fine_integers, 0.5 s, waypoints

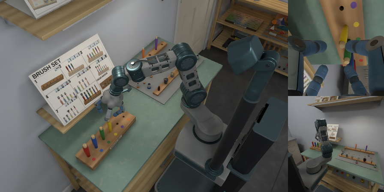R 502 284 208, 23 21 -95, -55 83 5, 55, tips 0 -36 157, 37 0 158, 0 37 158, -37 0 158. Base. Camera -86 751 1184, 39 -52 -76, -80 -60 0
50216,28437,20763,-8104,27339,2045,5485,0,-3647,15707,3710,0,15762,0,3737,15797,-3696,0,15775,0,0,0

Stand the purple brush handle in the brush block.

49473,9271,22066,-2530,27839,639,5445,0,-3654,15704,3697,0,15768,0,3813,15792,-3754,0,15779,0,2,0
